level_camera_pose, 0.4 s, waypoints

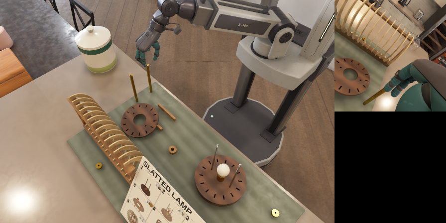R -110 722 780, -2 100 -1, -82 -2 -57, 39, tips 15 20 122, 24 74 123, 6 74 123, -9 31 78, -18 32 70. Base. Camera 1889, -4 81 58, 100 5 0
R473680445498600499418498443039t500500500i500500500m500500500r500500500l500500500 B500500500

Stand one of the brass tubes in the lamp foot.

R469685453500600500418500442040i500501500m500501499r500500499l500500501
